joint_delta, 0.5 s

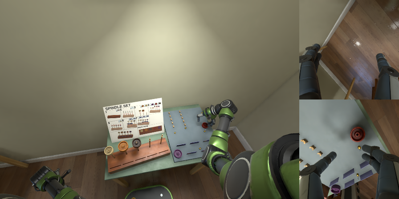R joints 41 22 76 41 -101 91, 516 -500 909, -1 1 -100, -56 -83 -1, 60, tips 0 -39 146, 12 38 146, -12 38 147. L joints 54 3 75 -6 -92 -14, 322 558 741, 30 29 -91, -71 -57 -42, 126, tips 0 75 145, 12 -74 147, -12 -74 147. Torso joints 713. Base. Head -9 49. Camera 110 -12 1716, 65 -10 -75, -15 -99 0

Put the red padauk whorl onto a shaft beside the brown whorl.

R527556343489574419501t500500500 B500500500
